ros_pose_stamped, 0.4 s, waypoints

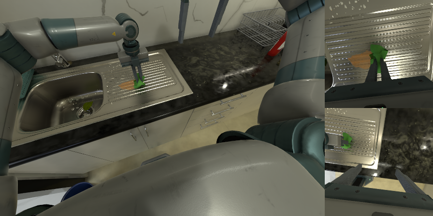R 516 -313 246, 0 0 -100, 0 -100 0, 128. L 599 -58 19, 0 0 -100, 1 -100 0, 12. Camera 121 -25 461, 49 -18 -85, -34 -94 0
right_pose: {position: {x: 0.5157, y: -0.3129, z: 0.2456}, orientation: {x: -1.000, y: 0.000, z: 0.001, w: 0.001}}
right_gripper: {position: 0.1280}
left_pose: {position: {x: 0.5992, y: -0.0581, z: 0.0193}, orientation: {x: -1.000, y: -0.004, z: 0.000, w: 0.000}}
left_gripper: {position: 0.0116}

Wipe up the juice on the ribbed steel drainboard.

right_pose: {position: {x: 0.5155, y: -0.3127, z: 0.2456}, orientation: {x: -1.000, y: 0.000, z: 0.000, w: 0.001}}
left_pose: {position: {x: 0.5986, y: -0.0574, z: 0.0133}, orientation: {x: -1.000, y: -0.004, z: 0.000, w: 0.001}}
left_gripper: {position: 0.0059}
